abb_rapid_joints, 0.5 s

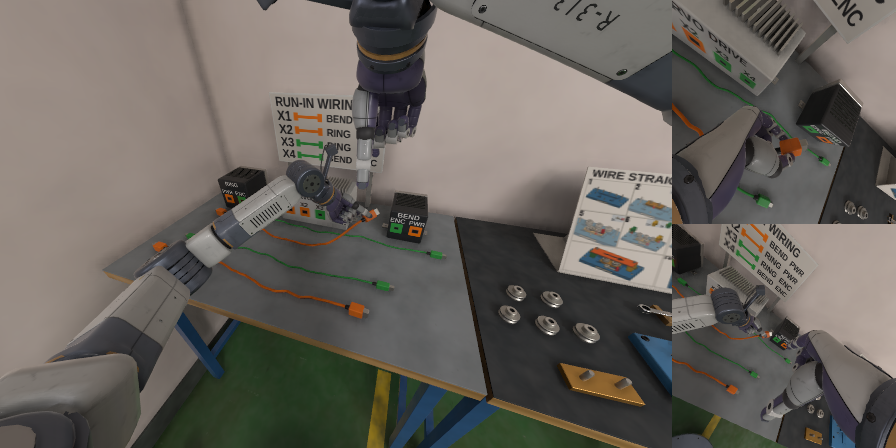R joints 123 8 -72 91 -94 108 -98, 447 63 381, 0 0 -100, 100 0 0, 72, tips 15 -12 123, 15 106 124, 6 43 74, -10 40 66, -21 39 60. L joints 66 35 -50 89 69 -70 110, 675 90 140, 13 -89 -44, -65 -41 64, 7, tips 14 -33 124, 15 -65 125, 7 -45 63, -10 -43 56, -22 -42 51. Torso joints 632. Base. Head 16 36. Camera 134 24 499, 78 22 -59, 28 -96 0
T_ROB_R: MoveAbsJ [123.0,7.7,-71.7,91.0,-93.8,107.8,-97.9], vmax, fine, tool0;
T_ROB_R: g_MoveTo 71.8;
T_ROB_R: Set_thumb [15.1,-12.3,123.0];
T_ROB_R: Set_index [15.4,105.5,123.8];
T_ROB_R: Set_middle [6.0,43.5,74.3];
T_ROB_R: Set_ring [-9.7,40.4,66.0];
T_ROB_R: Set_little [-21.3,38.8,59.5];
T_ROB_L: MoveAbsJ [65.7,35.2,-50.4,88.6,68.8,-70.3,110.3], vmax, fine, tool0;
T_ROB_L: g_MoveTo 7.1;
T_ROB_L: Set_thumb [14.3,-32.6,123.9];
T_ROB_L: Set_index [15.3,-64.6,124.8];
T_ROB_L: Set_middle [6.6,-44.7,63.1];
T_ROB_L: Set_ring [-10.1,-42.5,56.0];
T_ROB_L: Set_little [-22.1,-41.7,50.7];
Set_torso [631.7];
Set_base [0.0,0.0,0.0];
Set_head [16.1,36.0];

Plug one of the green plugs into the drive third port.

T_ROB_R: MoveAbsJ [123.1,7.6,-71.6,90.8,-93.8,107.9,-98.1], vmax, fine, tool0;
T_ROB_R: g_MoveTo 71.4;
T_ROB_R: Set_thumb [14.9,-11.9,123.1];
T_ROB_R: Set_index [15.6,105.6,124.2];
T_ROB_R: Set_middle [6.0,43.4,74.2];
T_ROB_R: Set_ring [-9.7,40.2,66.6];
T_ROB_R: Set_little [-21.6,38.7,59.9];
T_ROB_L: MoveAbsJ [65.2,37.2,-47.4,87.1,76.4,-72.9,120.2], vmax, fine, tool0;
T_ROB_L: g_MoveTo 0.0;
T_ROB_L: Set_thumb [19.1,-67.9,106.4];
T_ROB_L: Set_index [22.3,-28.7,106.8];
T_ROB_L: Set_middle [6.6,-44.7,63.0];
T_ROB_L: Set_ring [-10.6,-42.0,56.5];
T_ROB_L: Set_little [-21.6,-41.8,50.9];
Set_torso [630.2];
